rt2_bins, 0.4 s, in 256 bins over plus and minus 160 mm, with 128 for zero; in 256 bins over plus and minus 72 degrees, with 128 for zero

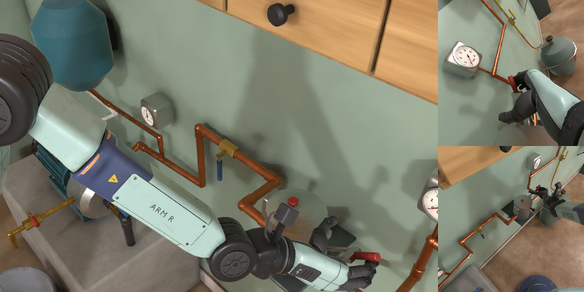R 140 -658 952, 74 -63 -25, -67 -67 -32, 76, tips 15 2 125, 21 93 125, 4 92 125, -12 92 122, -27 94 107. Camera -339 -462 1572, 76 5 -65, 4 -100 -2

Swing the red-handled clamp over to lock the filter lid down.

0 155 154 148 115 141 127 55 128 128 128 128 128 128 128 128 128 128 128 128 128 128 128
